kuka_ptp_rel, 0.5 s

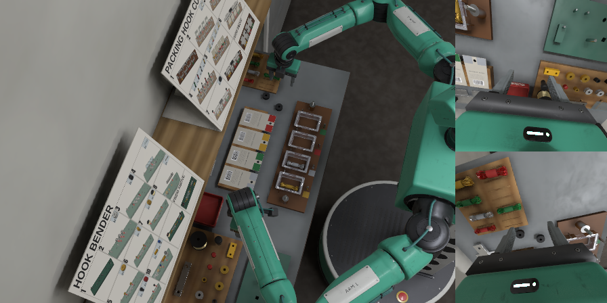R joints 68 51 -76 98 76 -88 -42, 596 -298 68, 0 0 -100, -100 5 0, 69. L joints 84 54 -91 107 -95 85 -127, 561 281 119, 0 0 -100, -1 100 0, 74. Torso joints 598. Base. Camera 387 742 1755, 17 -38 -91, -95 -31 -4

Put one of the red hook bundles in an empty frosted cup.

R: PTP_REL {A1 0.21, A2 1.76, A3 -0.04, A4 -15.26, A5 1.63, A6 3.59, A7 -15.22}
